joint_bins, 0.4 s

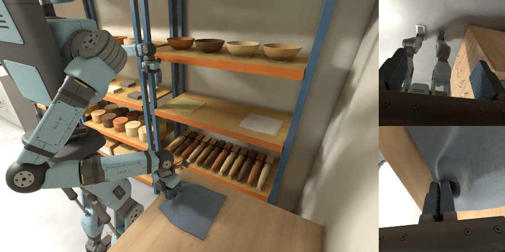R joints -49 -6 39 126 20 -80 -30, 61 -503 927, -1 -10 -99, -6 -99 11, 2. L joints 75 9 -82 96 75 -97 85, 507 -66 1214, 0 0 -100, 0 -100 0, 94. Torso joints 540. Camera -386 -870 1578, 74 45 -50, 52 -85 0

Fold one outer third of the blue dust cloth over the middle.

128 125 125 128 125 130 129 52 128 128 128 128 128 128 128 255 128
